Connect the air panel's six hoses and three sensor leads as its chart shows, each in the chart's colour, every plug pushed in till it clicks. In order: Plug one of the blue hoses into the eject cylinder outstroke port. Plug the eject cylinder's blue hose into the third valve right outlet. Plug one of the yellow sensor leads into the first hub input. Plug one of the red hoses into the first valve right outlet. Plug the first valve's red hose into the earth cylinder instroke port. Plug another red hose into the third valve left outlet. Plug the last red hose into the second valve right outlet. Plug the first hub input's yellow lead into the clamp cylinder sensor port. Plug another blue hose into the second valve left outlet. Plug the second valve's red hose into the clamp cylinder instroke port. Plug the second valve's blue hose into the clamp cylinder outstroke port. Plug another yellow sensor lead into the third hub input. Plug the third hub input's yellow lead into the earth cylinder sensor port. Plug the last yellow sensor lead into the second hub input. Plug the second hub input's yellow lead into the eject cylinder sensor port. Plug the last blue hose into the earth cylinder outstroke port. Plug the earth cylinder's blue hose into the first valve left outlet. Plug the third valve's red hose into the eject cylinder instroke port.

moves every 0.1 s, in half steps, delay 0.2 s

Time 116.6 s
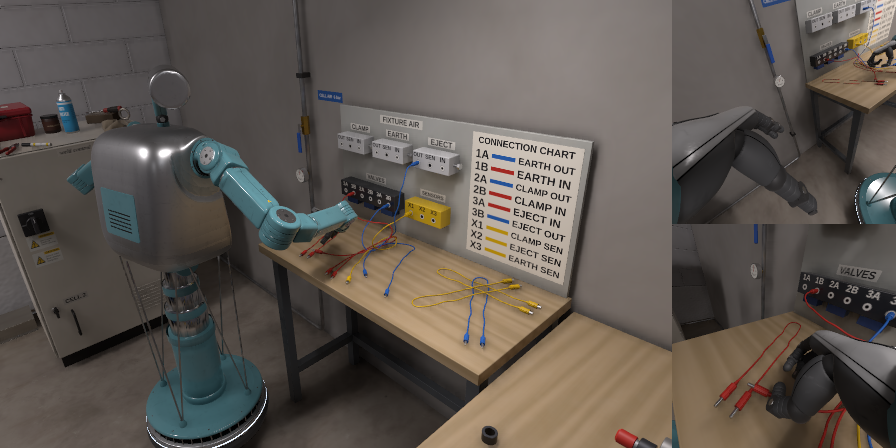C525 R479691621450584521538500593011t518528606i518565608m506543574e453636533 L321646716521591464413500450096t515512623i521394624m504394625e248637676

R496518502
hold
hold
R500500500
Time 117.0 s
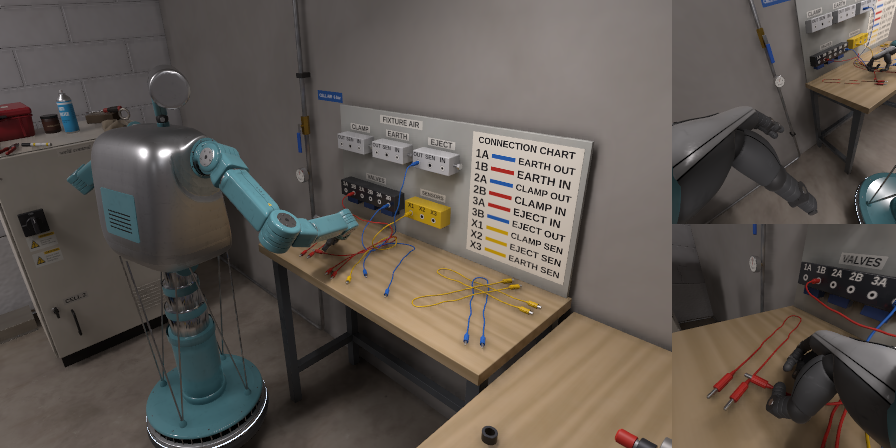C525 R478696621450584521538500593011t518528606i518565608m506543574e452639534 L321646716521591464413500450096t515512623i521394624m504394625e248637676

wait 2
R495504502499500498500e503494497
R486506504498498496500
R477510508497498493500
R470514511496498491500
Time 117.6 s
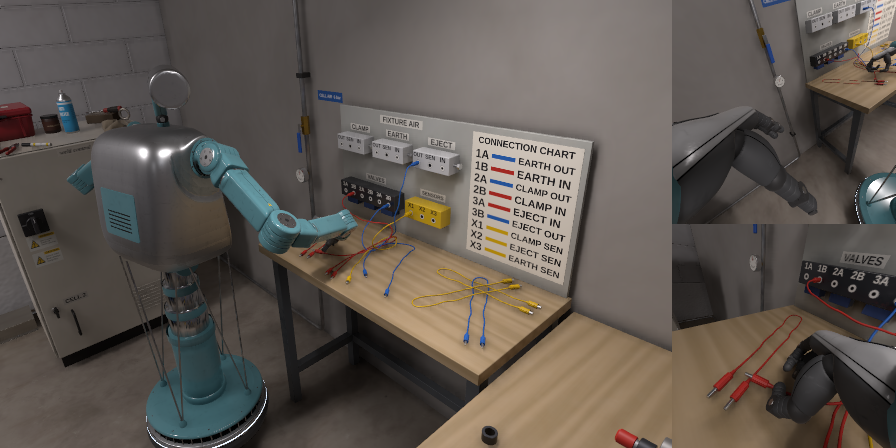C525 R477697621451585520538500593011t518528606i518565608m506543574e452638534 L321646716521591464413500450096t515512623i521394624m504394625e248637676

R472520510496498491500
R482522508498498495500
R489524505
R495522502
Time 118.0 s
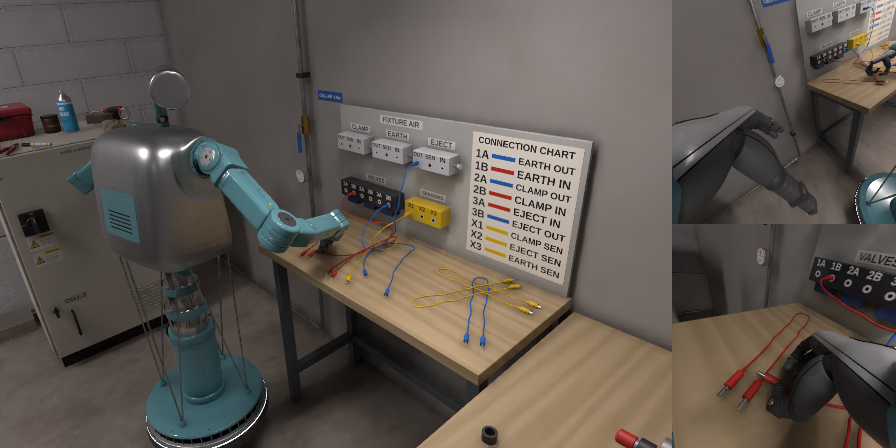C525 R472700623456588517536500593011t518528606i518565608m506543574e452638533 L321646716521591464413500450096t515512623i521394624m504394625e248637676

R496518502
R498512501
R500508500
hold
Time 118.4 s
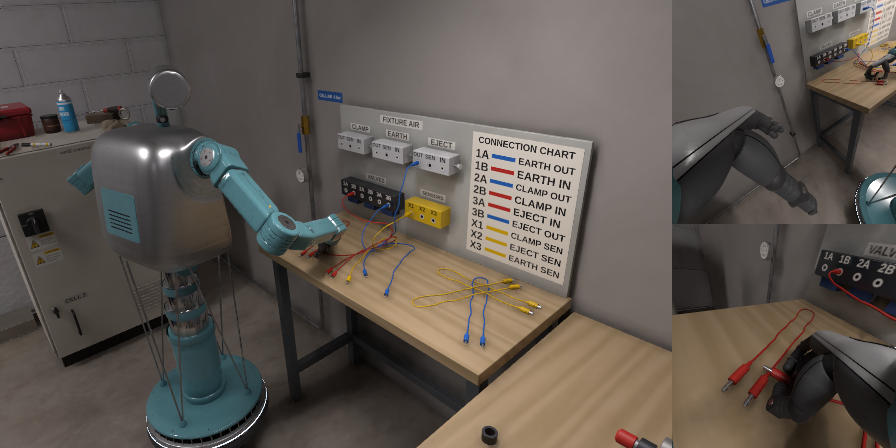C525 R471704624456588517536500593011t518528606i518565607m506543574e451640534 L321646716521591464413500450096t515512623i521394624m504394625e248637676

Rt499500501i499501501
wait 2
Rt499505501i500496501
hold
Ri501495500
Rt500503500i501495500
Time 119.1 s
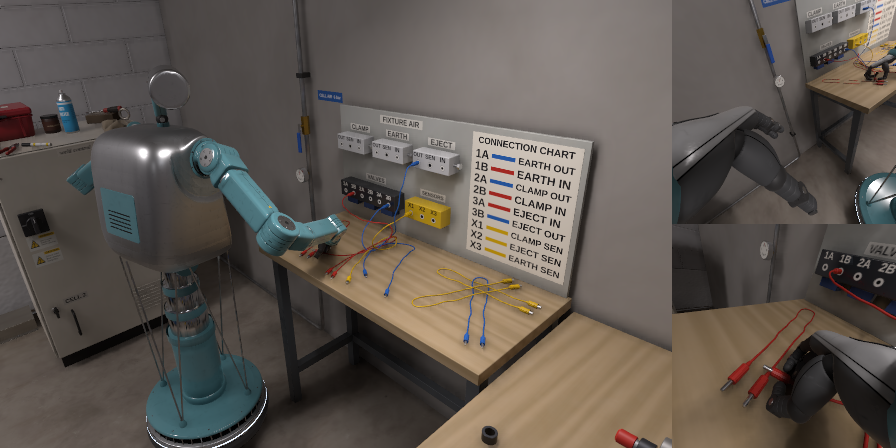C525 R471704624456588517536500593007t518531607i518563608m506543574e451640535 L321646716521591464413500450096t515512623i521394624m504394625e248637676

Ri500495500
Ri500495500
Rt499498499i500499499
Rt500502498i501497498m500500498
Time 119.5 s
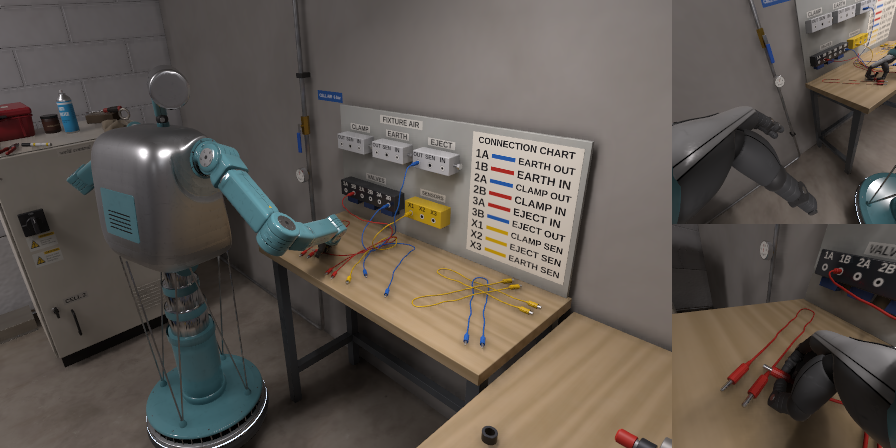C525 R471704624456588517536500593003t518533607i518558608m506543574e451640535 L321646716521591464413500450096t515512623i521394624m504394625e248637676

Rt500506497i501494497m500500497
Rt500507497i501493497m500500497
Rt500508497i501493497m500500497
Ri501493497m500500497
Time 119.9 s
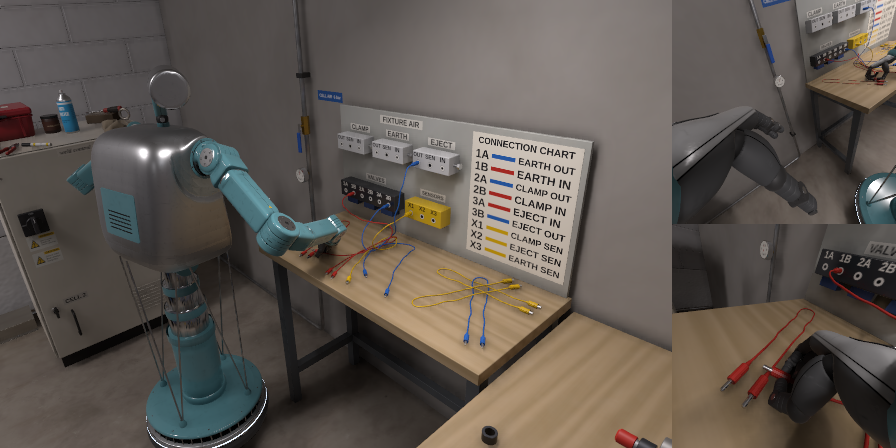C525 R471705624456588517536500593001t518534605i519557607m506543572e451640535 L321646716521591464413500450096t515512623i521394624m504394625e248637676

Rm500500497
Rm500500497
R499504498
Ri502492497m500500497
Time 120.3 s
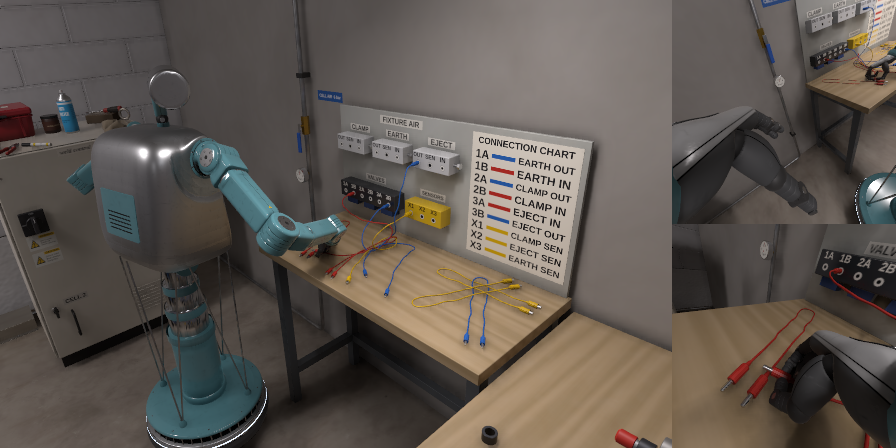C525 R471705624456588517536500593000t518535605i519557607m506543568e451640535 L321646716521591464413500450096t515512623i521394624m504394625e248637676

R499500498t501508496i502491496m500500497
R499496498m500500497
R503488497501500502500t500507497i500492496m500501498
R509480496502500505500t500504499i500495498m500501498
R516472493503500512500t500503499i500496498
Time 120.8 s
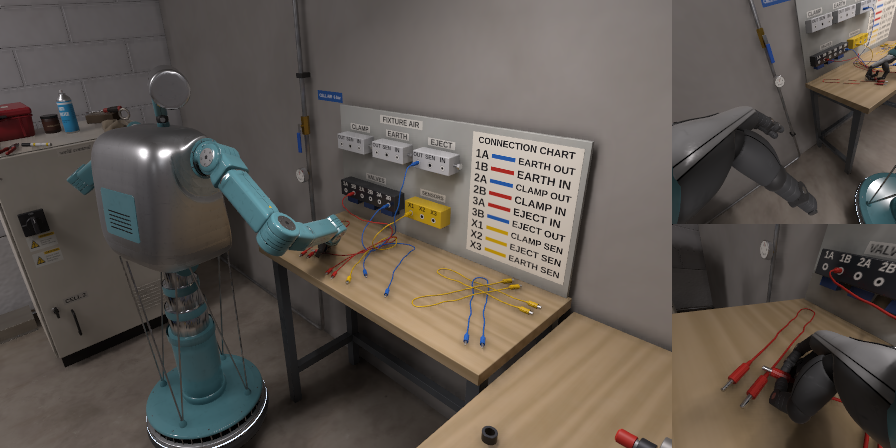C525 R471704624456588517536500593000t518535605i520557607m506544564e451640534 L321646716521591464413500450096t515512623i521394624m504394625e248637676

R520464491505500515500m500501499
R516460493507500516500
R507460495507500516500
R489464500505500515500
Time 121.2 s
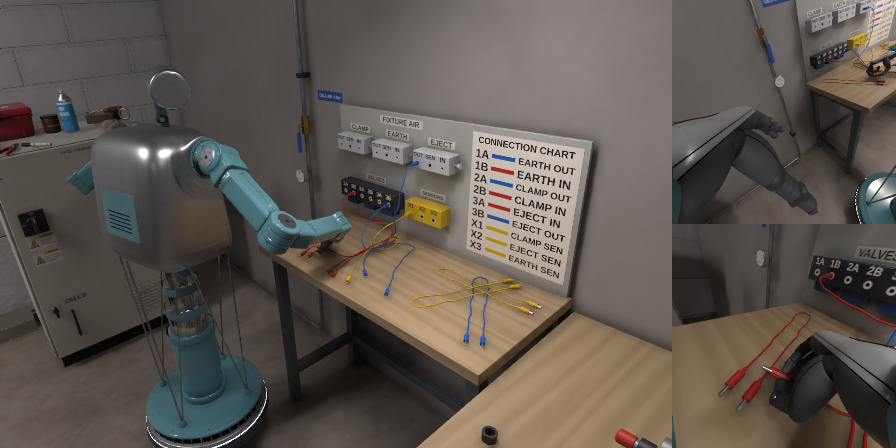C525 R474698622449584520536500593002t518534606i518557608m506545563e452638534 L321646716521591464413500450096t515512623i521394624m504394625e248637676

R471468504504500514500
R451470508
R439472511502500504500e488484477
R442472512501504502500e487480475
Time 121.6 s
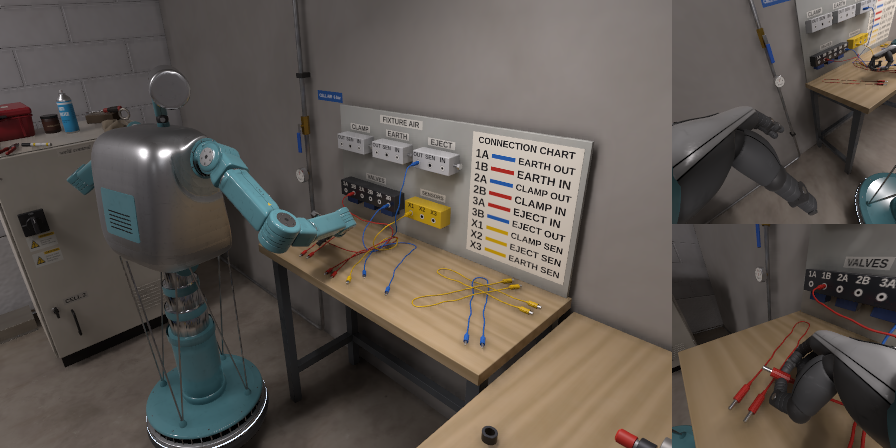C525 R470690623441577523536500593002t518534606i518557608m506545562e451637532 L321646716521591464413500450096t515512623i521394624m504394625e248637676

R456470510502510504500t501505498i501494497e484482474
R479464503502518504500t501506497i501493496e482482473
R501460497502524505500t501505498i501494497e477484473
R522456490504530505500t501503499i501496498
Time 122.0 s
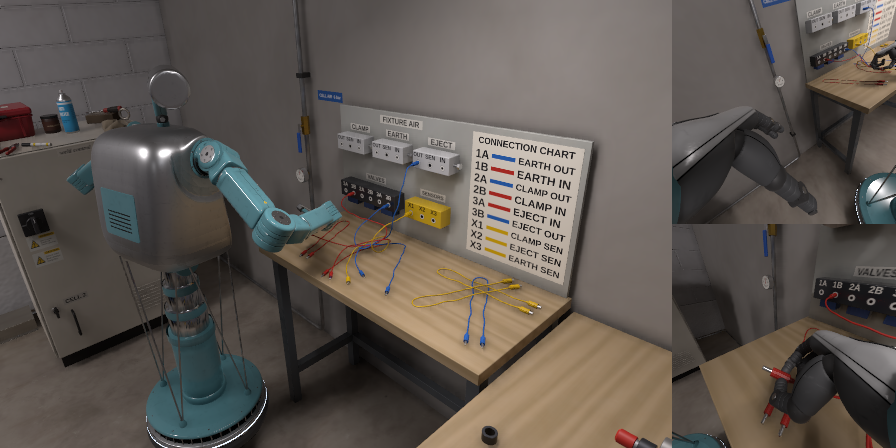C525 R460683625440576526541500591002t518534606i518557608m506545562e448633526 L321646716521591464413500450096t515512623i521394624m504394625e248637676

R538454488504534505500
R546454484503536507500
R548452485503538507500
R550452485505538507500
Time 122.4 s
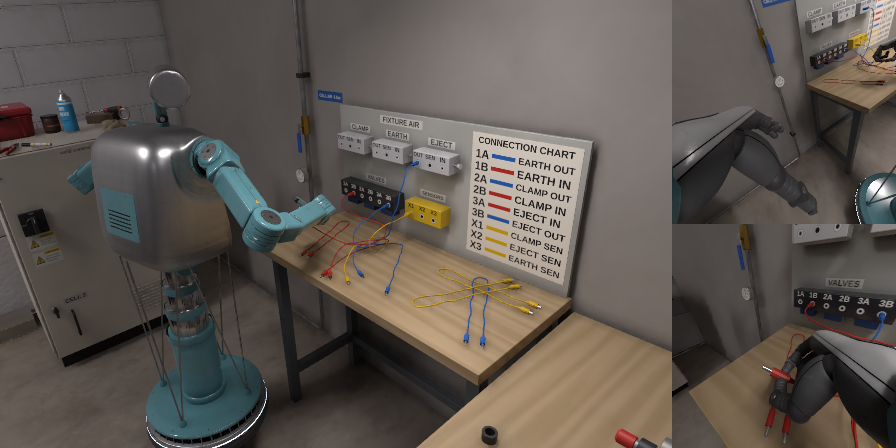C525 R465674623445573541560500580002t518534606i519557608m506545562e442630521 L321646716521591464413500450096t515512623i521394624m504394625e248637676

R548452485505538507500t500504498
R547452484504538505500
R546452484506538504500e473516494
R548452485506538504500t501503499e476524500
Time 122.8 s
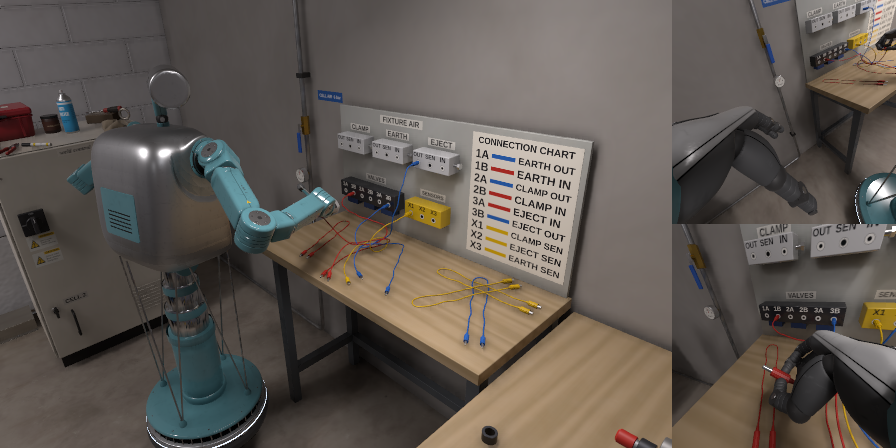C525 R476664621455569557580502560002t518534606i519557608m506545562e437629518 L321646716521591464413500450096t515512623i521394624m504394625e248637676

R548452485506538504500
R546452486506538504500
R546452486506538504500
R546450486508538503500
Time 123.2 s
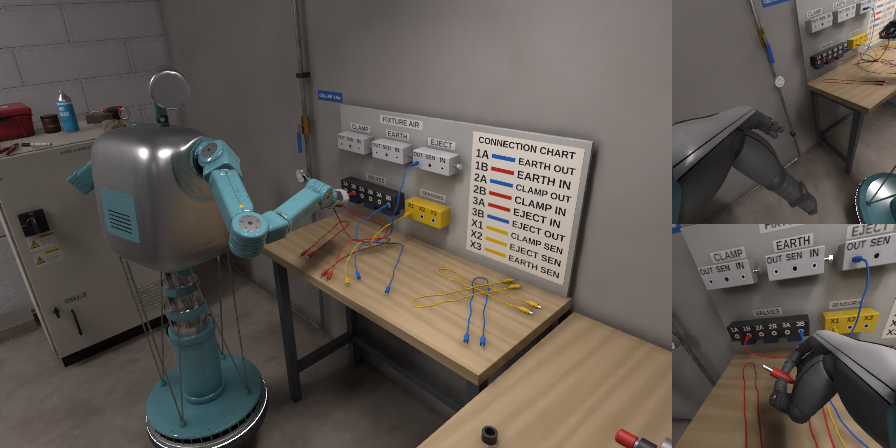C525 R487653618471565570593502537002t518534606i519557608m506545562e434632518 L321646716521591464413500450096t515512623i521394624m504394625e248637676

R546452486507540501500t500504498
R546452486507540501500
R547450488507538501500
R547452488507538501500t501505498i501494497
